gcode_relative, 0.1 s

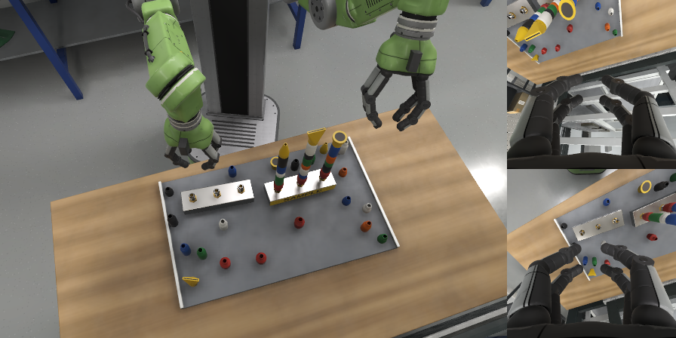R 633 33 278, 0 0 -100, 0 100 0, 28, tips 18 -22 147, 18 22 146, -18 22 146, -18 -22 146. L 588 407 426, 50 -1 -87, 0 100 -1, 28, tips 18 22 146, 18 -21 147, -18 -21 147, -18 21 147. Base. Camera 1004 192 992, -45 -4 -89, -11 99 1

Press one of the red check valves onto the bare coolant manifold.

T1 G91 G1 X0.0 Y0.0 Z0.0 A0.0 B0.0 C0.0 S28.4
T2 G91 G1 X0.0 Y0.0 Z0.0 A0.0 B0.0 C0.0 S27.7
M100 (base) 11.8 25.2 0.2
